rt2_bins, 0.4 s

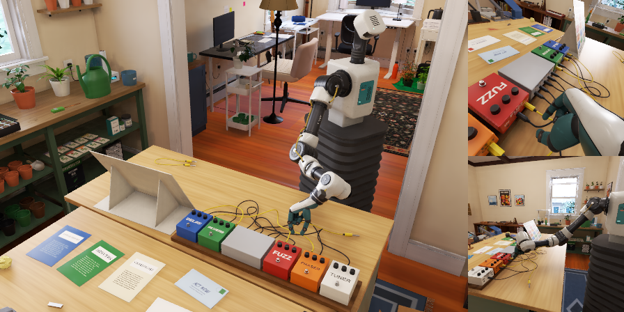R 389 -612 83, 29 -26 -92, -77 -64 -7, 9, tips 15 30 124, 15 64 126, 6 43 74, -10 40 66, -22 39 60. Base. Camera 1299 -1405 1051, -76 43 -48, 50 87 0

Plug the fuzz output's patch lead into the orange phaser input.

0 146 166 138 127 128 182 231 128 128 128 128 128 128 128 128 128 128 128 128 128 128 128 128 128 128
